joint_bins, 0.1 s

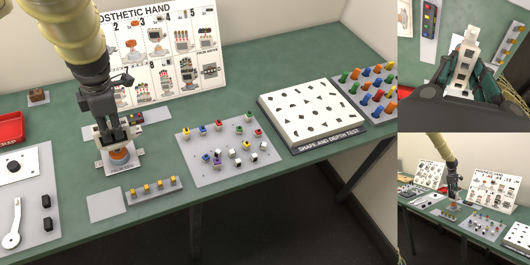R joints 145 18 3 111 -28 -37 -92, 692 -315 138, 0 -1 -100, -95 -31 1, 34. Torso joints 605. Base. Camera 185 -496 751, 62 -5 -78, -6 -100 2

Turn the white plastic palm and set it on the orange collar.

128 128 128 128 128 128 128 57 128 128 128 128
